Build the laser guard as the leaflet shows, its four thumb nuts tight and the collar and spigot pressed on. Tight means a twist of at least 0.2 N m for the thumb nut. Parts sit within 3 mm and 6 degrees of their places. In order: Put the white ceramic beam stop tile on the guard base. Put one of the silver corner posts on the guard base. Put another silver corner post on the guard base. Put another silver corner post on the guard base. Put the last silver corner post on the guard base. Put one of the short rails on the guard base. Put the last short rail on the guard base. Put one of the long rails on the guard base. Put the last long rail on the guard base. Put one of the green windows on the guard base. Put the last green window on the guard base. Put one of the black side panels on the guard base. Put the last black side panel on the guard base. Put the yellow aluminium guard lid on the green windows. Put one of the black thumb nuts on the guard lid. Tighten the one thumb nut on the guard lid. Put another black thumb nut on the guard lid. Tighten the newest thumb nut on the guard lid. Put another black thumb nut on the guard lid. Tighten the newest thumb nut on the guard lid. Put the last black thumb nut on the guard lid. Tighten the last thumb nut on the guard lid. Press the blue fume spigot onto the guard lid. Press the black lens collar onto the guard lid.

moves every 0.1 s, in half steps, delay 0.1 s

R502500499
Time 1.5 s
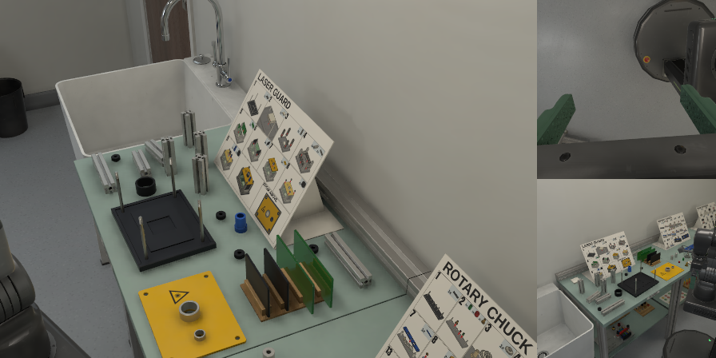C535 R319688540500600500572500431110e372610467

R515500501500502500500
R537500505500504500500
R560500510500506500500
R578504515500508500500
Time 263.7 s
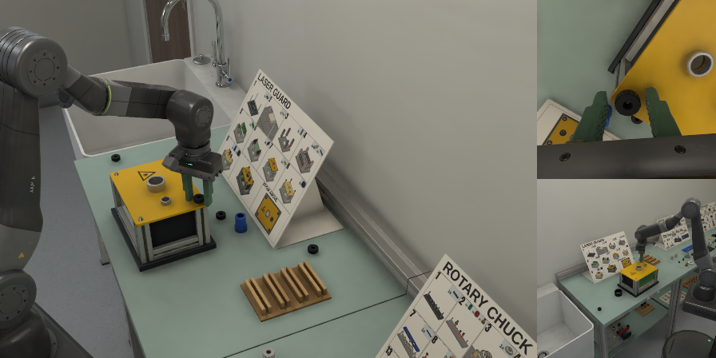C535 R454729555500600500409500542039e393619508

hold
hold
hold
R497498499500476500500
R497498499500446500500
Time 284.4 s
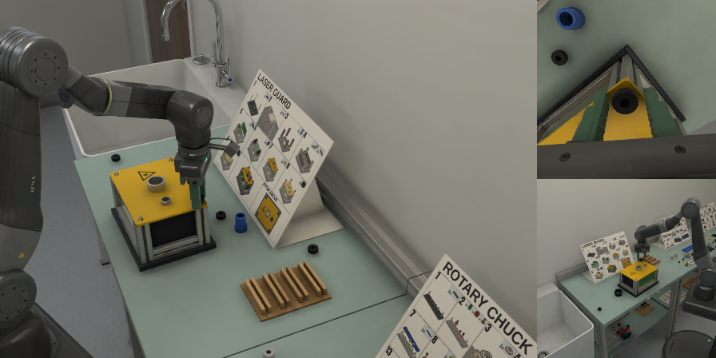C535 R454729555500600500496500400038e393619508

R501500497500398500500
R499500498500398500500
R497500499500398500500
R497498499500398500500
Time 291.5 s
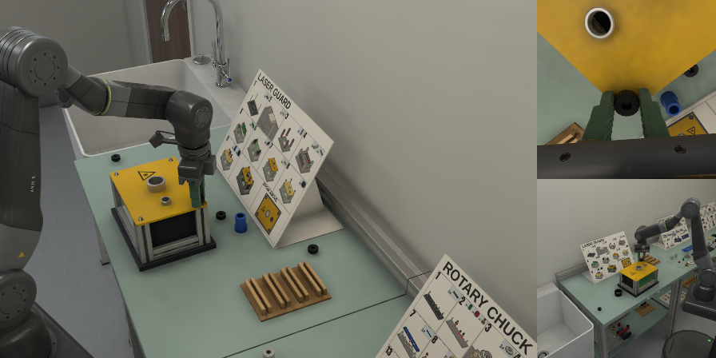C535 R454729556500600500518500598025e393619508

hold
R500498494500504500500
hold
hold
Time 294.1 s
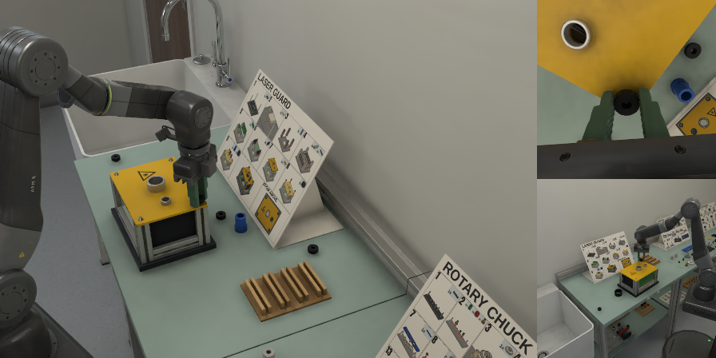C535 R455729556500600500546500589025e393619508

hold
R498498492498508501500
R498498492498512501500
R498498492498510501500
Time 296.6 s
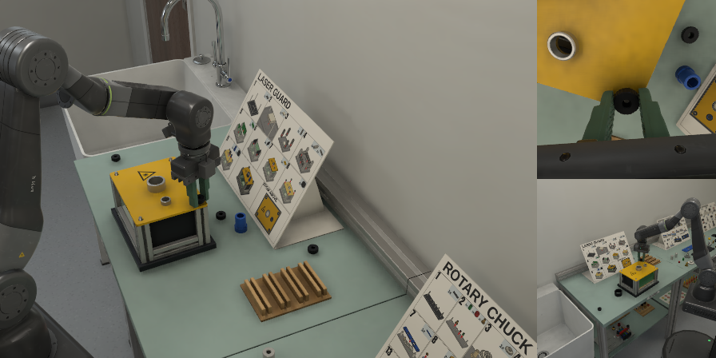C535 R455729556500600500564500577025e393619508

R496498495500502500500
hold
hold
R496496495498502501500
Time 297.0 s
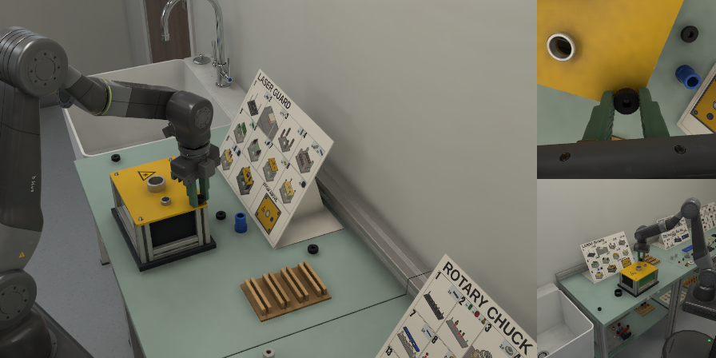C535 R455729556500600500565500576025e393619508

hold
R497496497
hold
R497496497500502500500
hold
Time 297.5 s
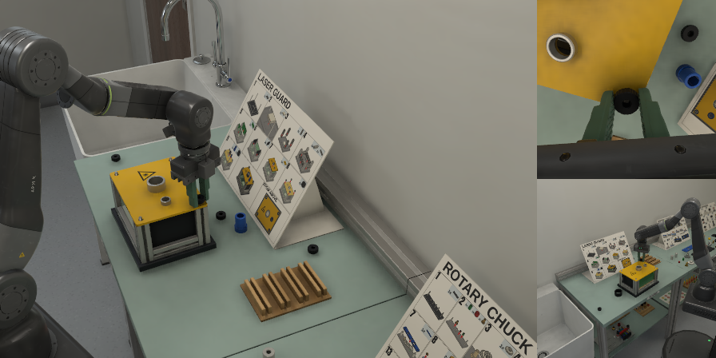C535 R455729556500600500565500576025e393619508

hold
R497496497500502500500
hold
hold
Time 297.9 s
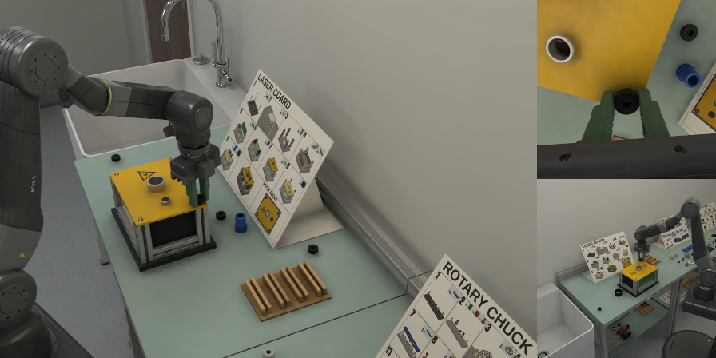C535 R455729556500600500566500575025e393619508

R497500497
hold
R499502496
R496504495
R496506495
R497508497
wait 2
R496510495
R496512495
R496514495
R496516495
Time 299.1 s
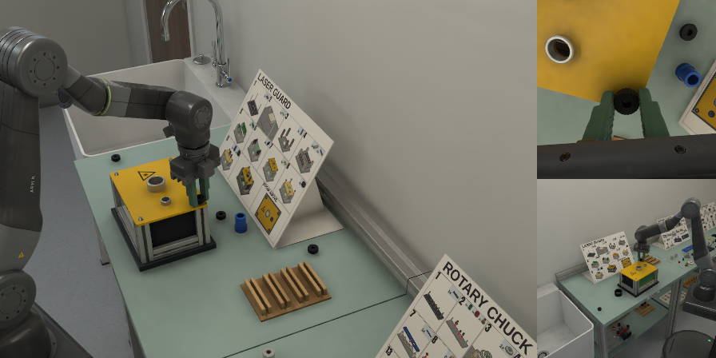C535 R455729556501600500567499574025e393619508

R497518497
R497520497
hold
hold
R499514496
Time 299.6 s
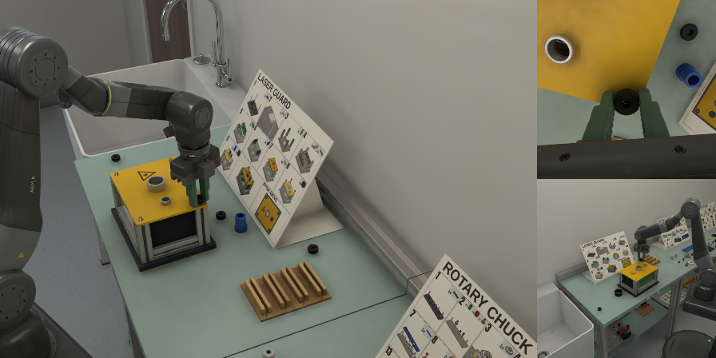C535 R455730556501600500567500574025e394619509

R499510496
R499504496
R499500496
R497500497498502501500
R497500497498504501500
R497500497500506500500
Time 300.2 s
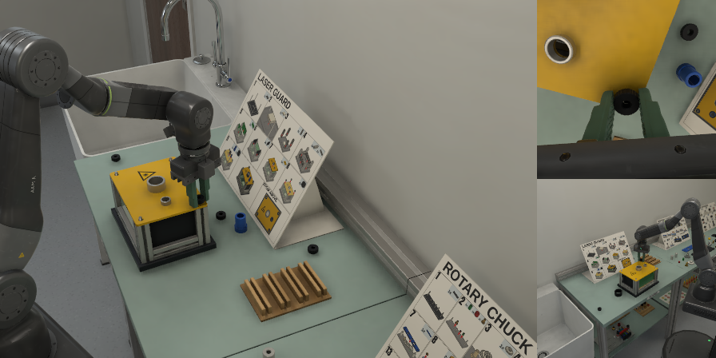C535 R455730556500600500567500574025e394619508

R497500497500508500500
R497500497501508502500
R497500497500508500500
R499500496500508500500
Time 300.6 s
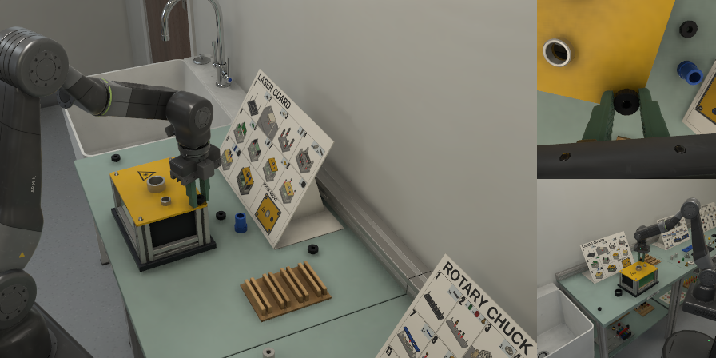C535 R455730556500600500571500571025e394619508

R497500497500508500500
R497500497500508500500
R496500495500508500500
R497500497500508500500
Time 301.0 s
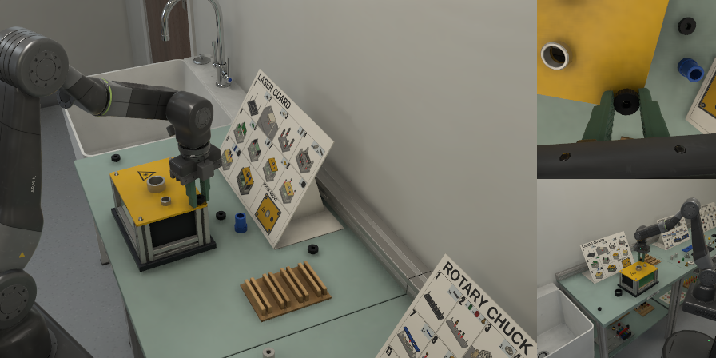C535 R455730556500600500574500567025e394619508

R497500497498508501500
R497500497498506501500
hold
hold
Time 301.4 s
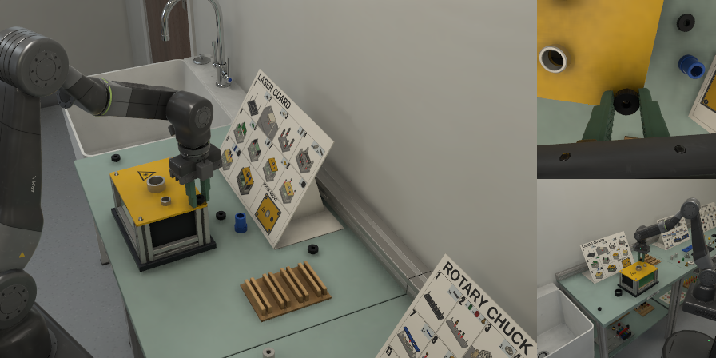C535 R455730556500600499577500564025e394619509

R497498497
R497494497
R497492497
R497490497
R497486497
R497484497
hold
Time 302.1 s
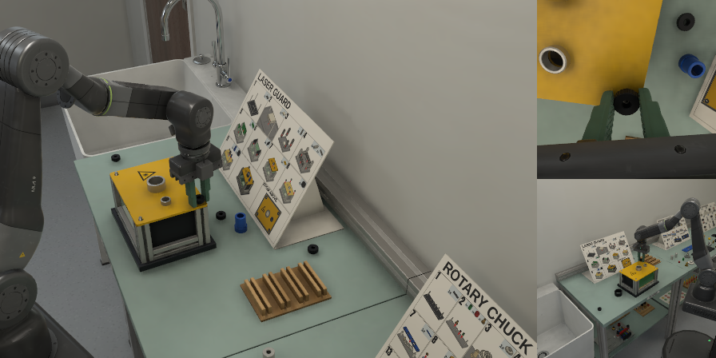C535 R455730556500600499577500563025e393619508

hold
R497492497
R495500497500500500515
R495502497500500500508
hold
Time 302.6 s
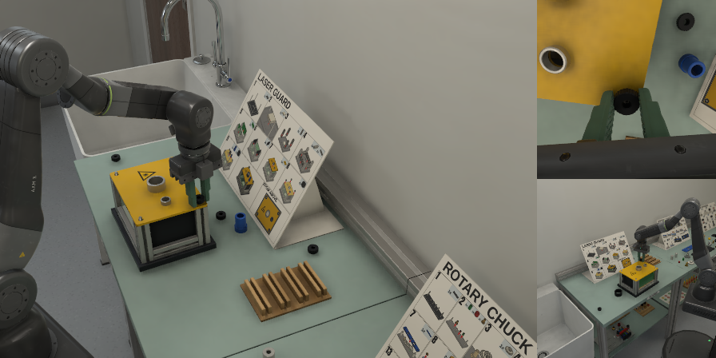C535 R455729556500600499577500563025e393619508

hold
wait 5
R500500500
R500498500
R500488500
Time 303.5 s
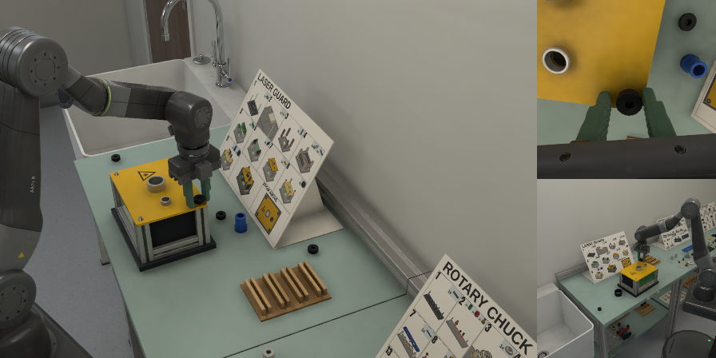C535 R454730555500600499578501563033e393619508

R499478498
R499474498
R499480498
R499490498
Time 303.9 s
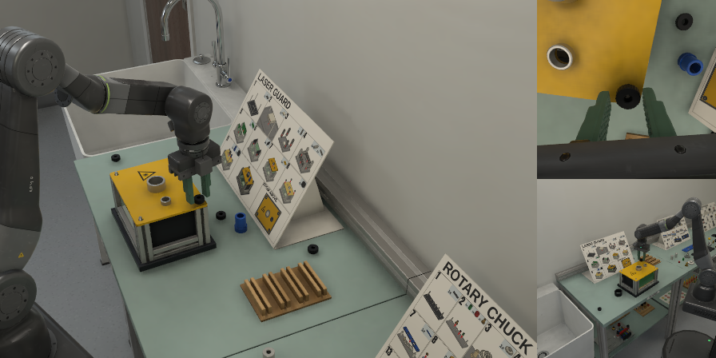C535 R454726556500600499577500563033e392618507

hold
hold
R497498499500500500481
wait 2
R499500498
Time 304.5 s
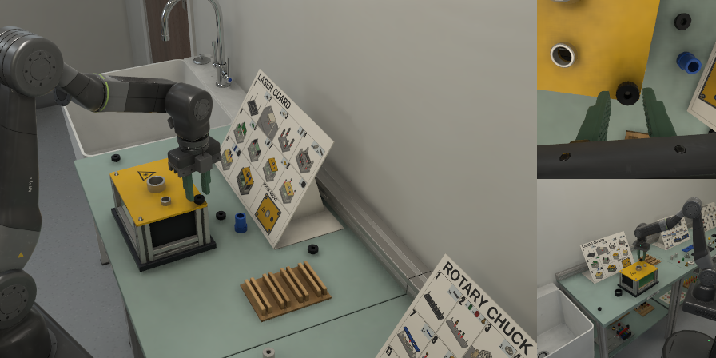C535 R454725556500600499577501563032e392618507

hold
hold
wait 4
R499504498
R499508498
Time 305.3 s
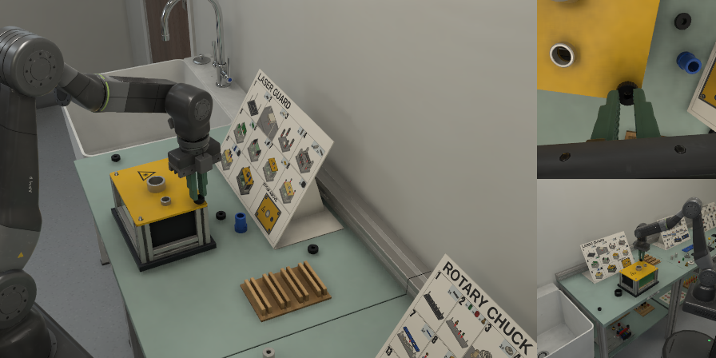C535 R455725556500600499577501563014e392618507

R499510498
R499512498
R499520498
R499528498
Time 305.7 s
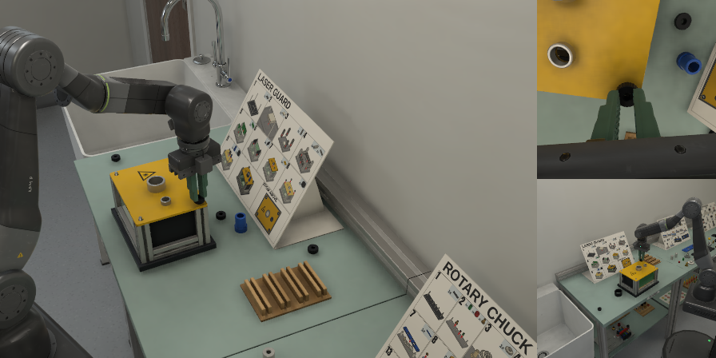C535 R455726556500600500577500563014e393618507

R499536498
R499542498
R499544498501506502500
R499544498499510503500
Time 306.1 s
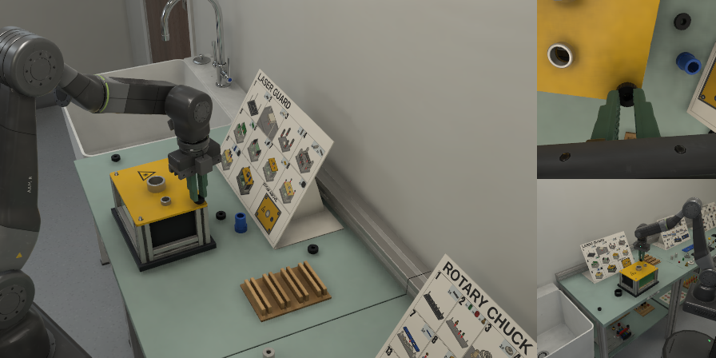C535 R455726556501600500577500563014e393618508

R497544499498512501500
R497544499498514501500
R497542499498514501500
R497542499500514500500
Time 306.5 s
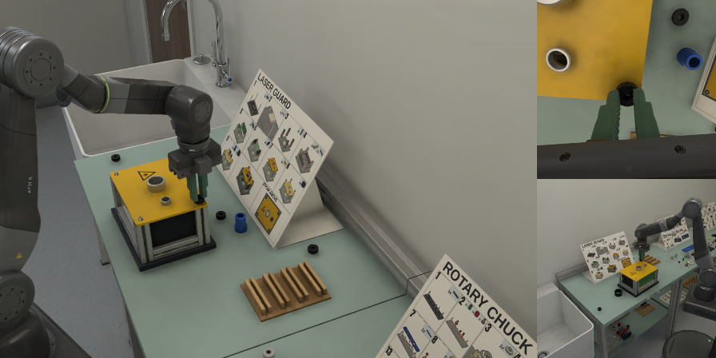C535 R455726555500600500582500557014e393619508

R497542499500514500500
R497542499498514501500
R497542499498514501500
R498542501500514500500
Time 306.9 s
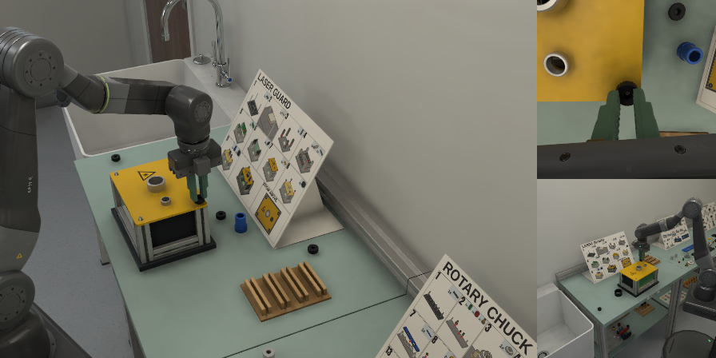C535 R455726555500600500586500551014e393619507

R498542501500514500500
R498542501498514501500
R496542501498510501500
hold
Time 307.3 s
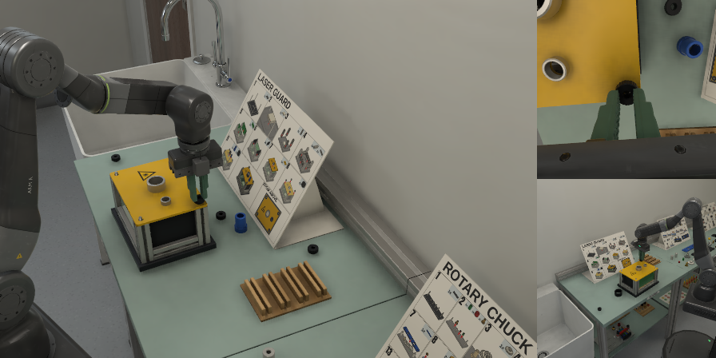C535 R455726555500600500590500543014e393619508

hold
R497546503
R497552503
R497558503
R503502503500500500500
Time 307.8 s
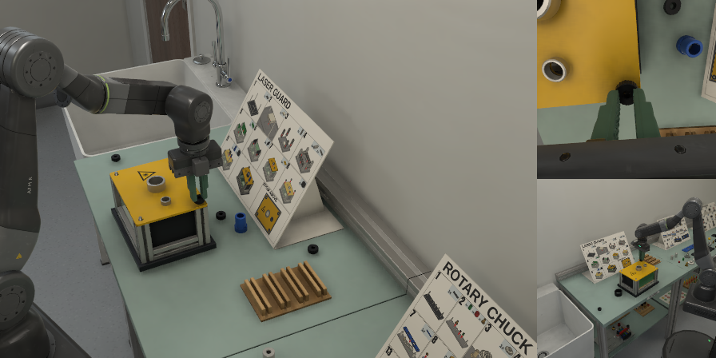C535 R455726555500600500591500542014e393619508

hold
R501504502
hold
hold
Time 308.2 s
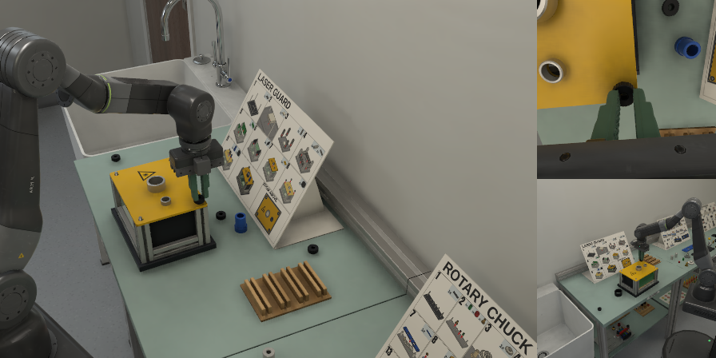C535 R456726556500600500590500543014e393619507

R494500500500500500505
R490496501
hold
hold
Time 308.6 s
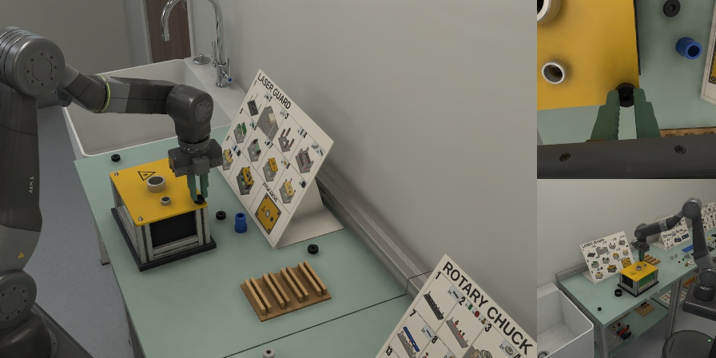C535 R455726556500600500590500543015e392618507

R499502498
R498506501
R497512499
R497518499
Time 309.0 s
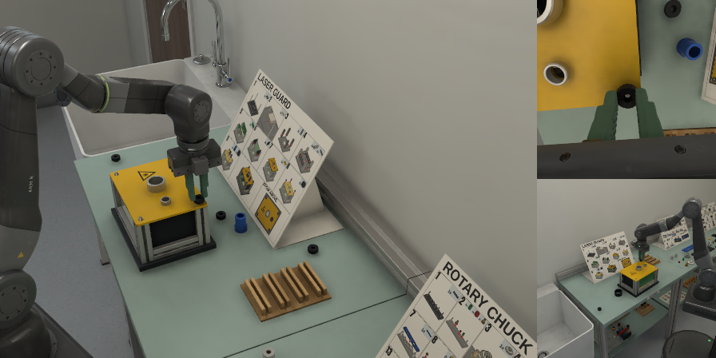C535 R454726556500600500591500543019e392618507

R497526499
R500534500
R500544500
R498550501499502503500
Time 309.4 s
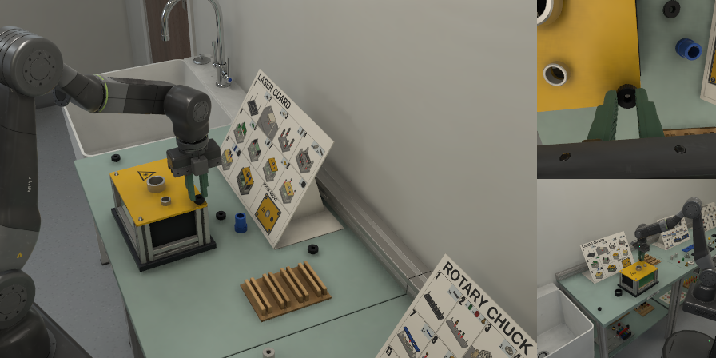C535 R454726556501600500590499543019e392618507

R498552501499506503500
R498552501499512503500
R503502503500500500500
hold
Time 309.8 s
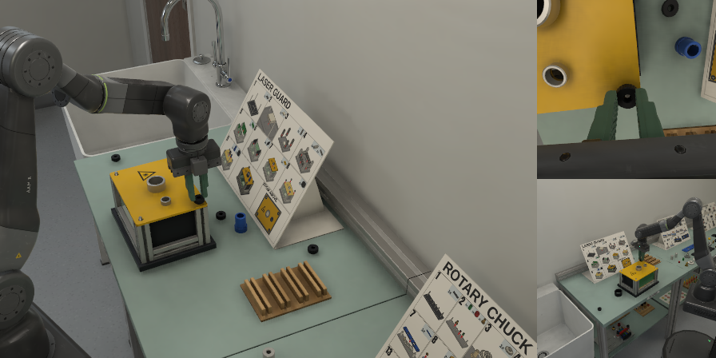C535 R454726556502600500592498539019e393619508

hold
R497504499500500500500
hold
hold
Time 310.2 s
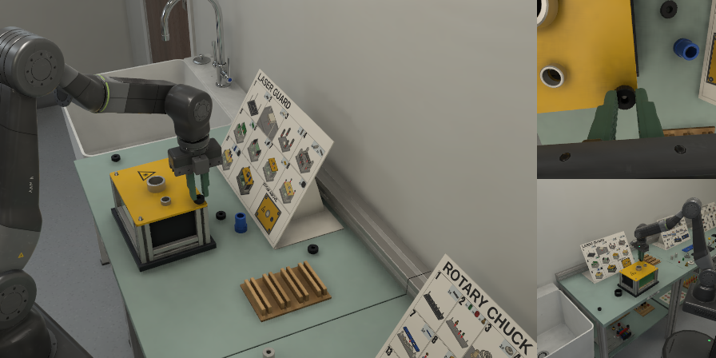C535 R455726557501600500591499542018e392619507

R497502497501500502500
R496502495499500504500
R496504495
R497508497
R499514498
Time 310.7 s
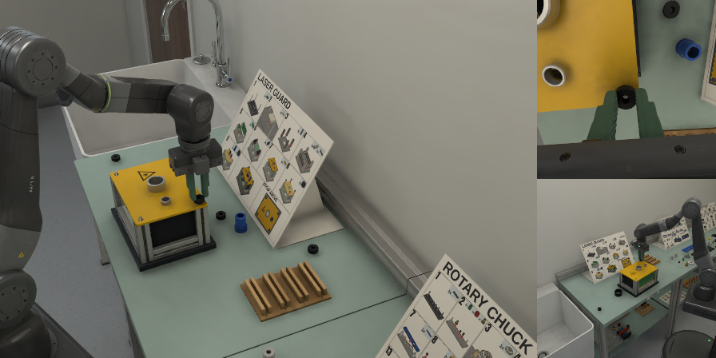C535 R455726556500600500591501542019e393619508

R499520498
R497528499
R497536499
R495544497
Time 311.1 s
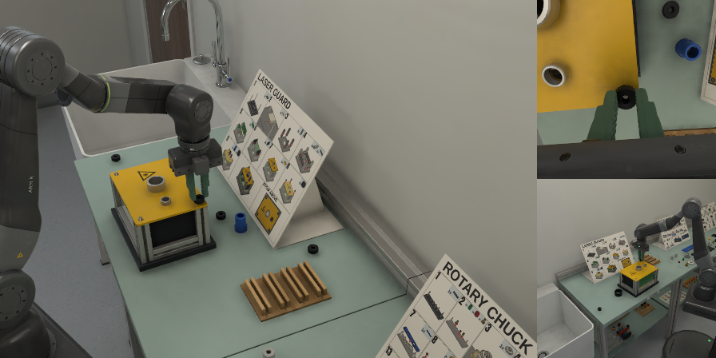C535 R455726556500600500591500542019e393619508

R495550497498502501500
R495552497498508501500
R503502503500500500500
hold
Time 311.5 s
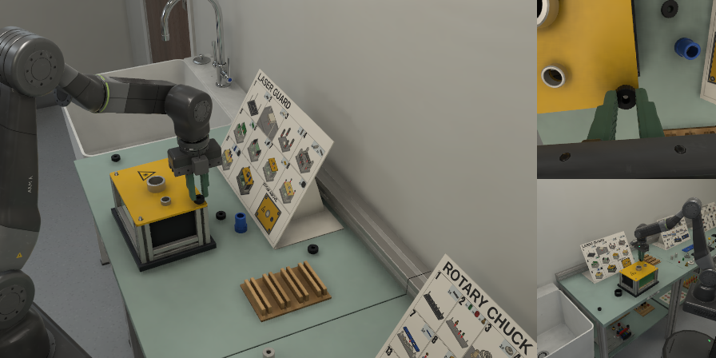C535 R455726556501600500592499540019e393619508

hold
hold
hold
R499484496
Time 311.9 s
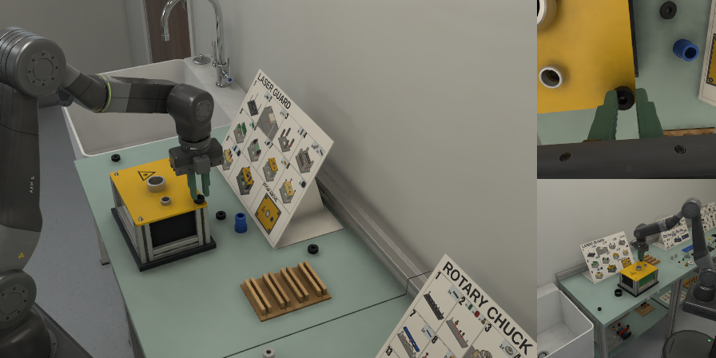C535 R455726557501600500591500542018e393619508

R504466494
R532466483504502501500
R562482472507504502508
R580498468508504504500
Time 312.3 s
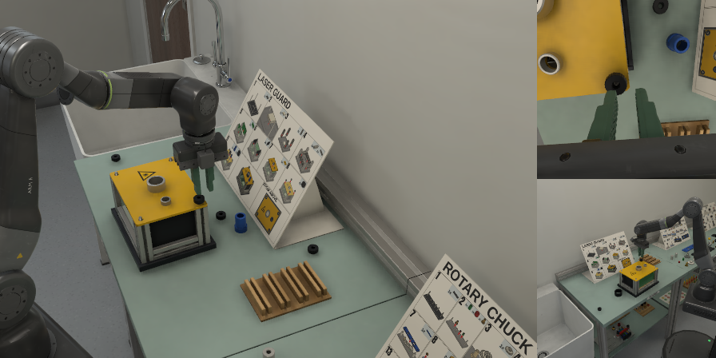C535 R458721555500600501591499541019e393618506

R584508467508504504500
R583512465508504504500
R579514464509502503510
R577512465509502501500
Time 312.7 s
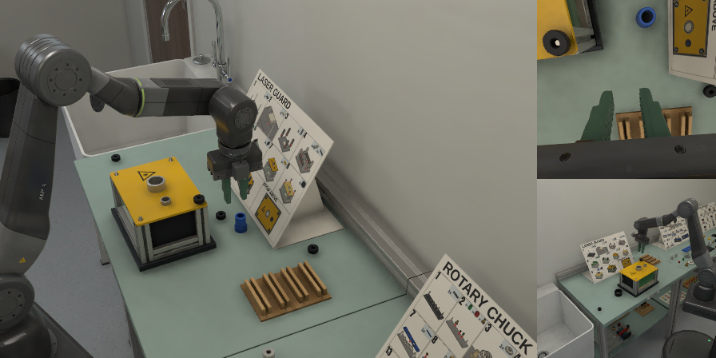C535 R478723548496600508592500538036e404622506

R578510467509504501505
R579514470507504502500
R581524476508504504500
R580534489
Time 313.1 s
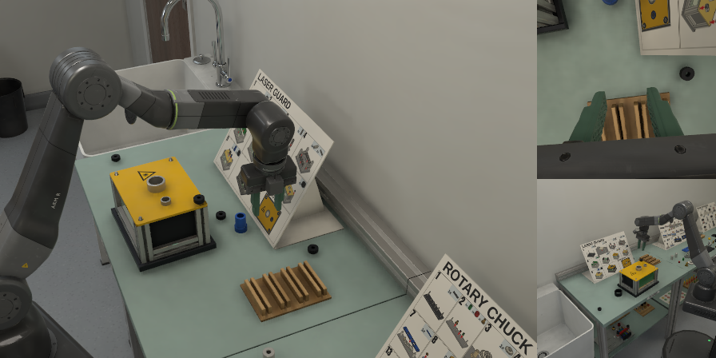C535 R496726541494599514593500536042e417628505

R576544501504502501500
R565552513
R556558518
R548558518499500498500
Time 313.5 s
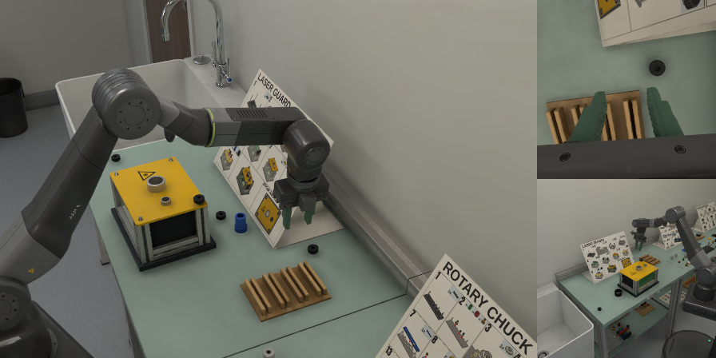C535 R512736542493598517594501535042e432639508

R542554514
R531538511
R520524510
R508510506
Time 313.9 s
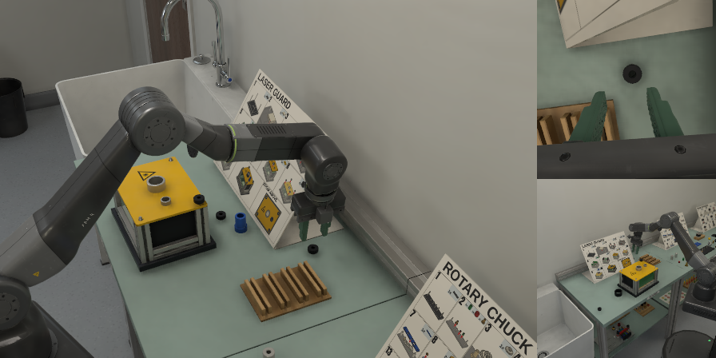C535 R521747545493598516594501535042e441651512

R501504502
hold
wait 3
R496496501
hold
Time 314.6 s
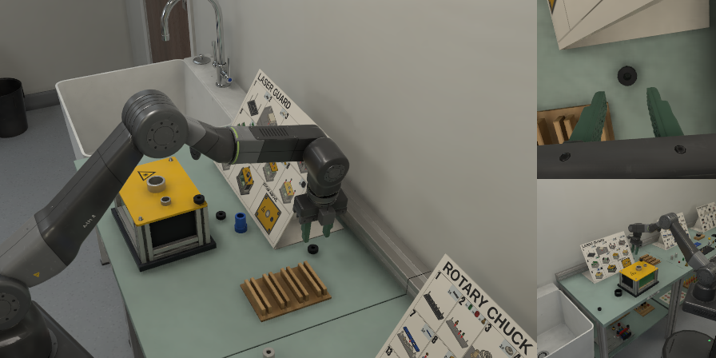C535 R522748545494598516594500535042e442652513

hold
hold
R497508503
R497520505
R498532507
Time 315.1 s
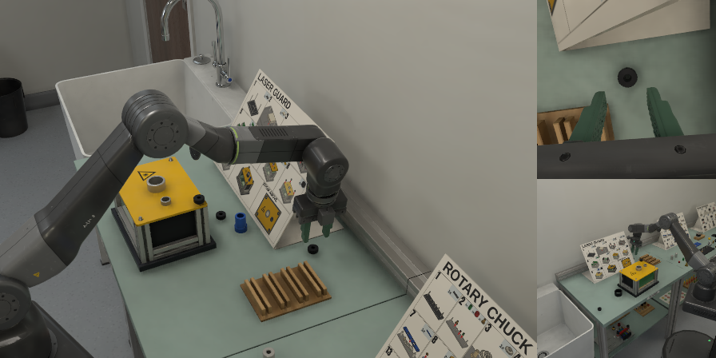C535 R521749546494598516594500535042e442653513

R497538509
R495542512
R495538512
R494530508
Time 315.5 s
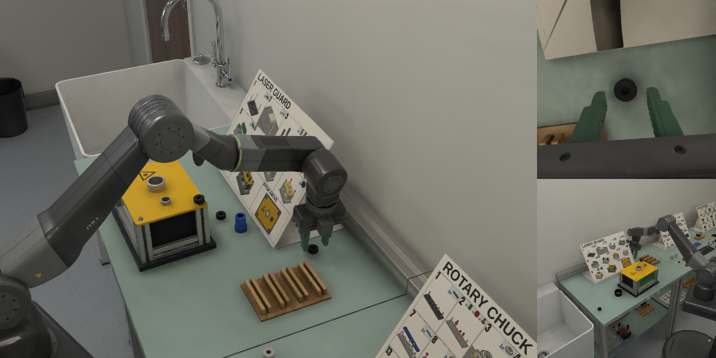C535 R521757548494598516594500535042e445656515

R494520506
hold
hold
R498498501
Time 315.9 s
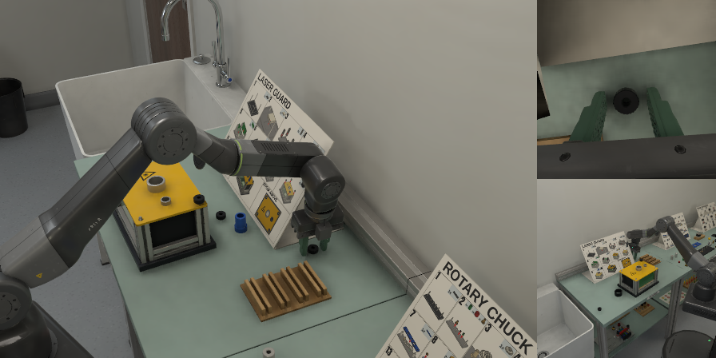C535 R521761549494598516594500535042e445658517

hold
R498498501500500500460
hold
hold
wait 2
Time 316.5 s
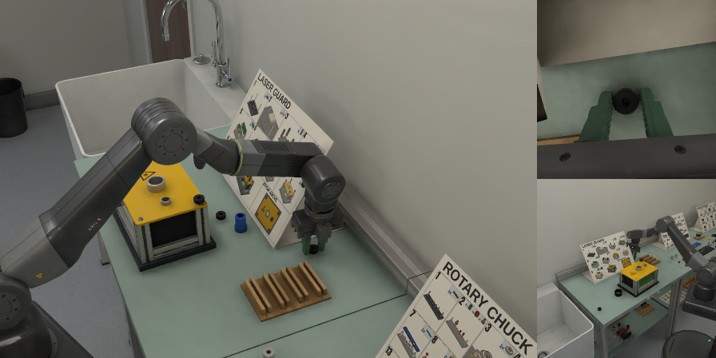C535 R521761549494598516594500535029e445659517

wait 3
R497476497
R496450493
R494424489
R489412487
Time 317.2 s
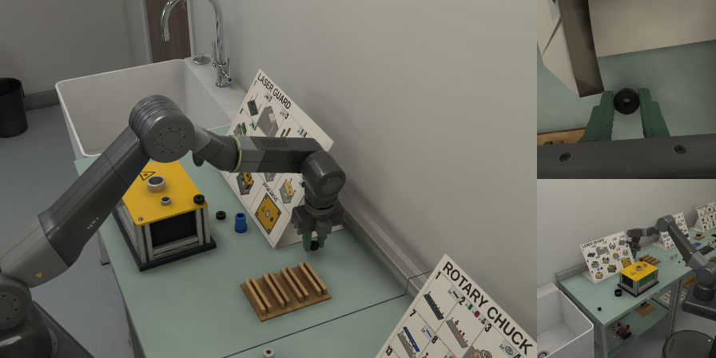C535 R521758549494598516594500535025e444656516

R473410481
R453420477
R438430478
R433438482
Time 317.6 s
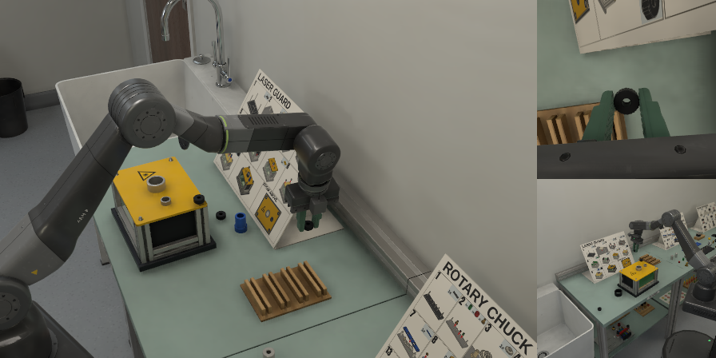C535 R517740546494598516594500535025e436644511

R431448482500496500500
R434460483500490500500
R444472489498480501500
R455482491498472501500
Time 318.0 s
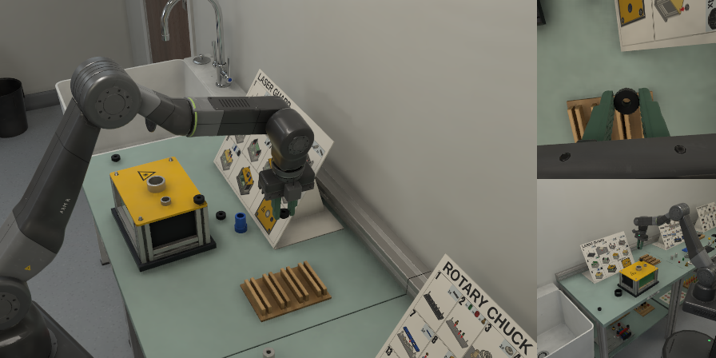C535 R501727541494598516593499538025e423632506

R460488494501468502500
R458490494501466502500
R457490497500466500500
R457492497500466500500
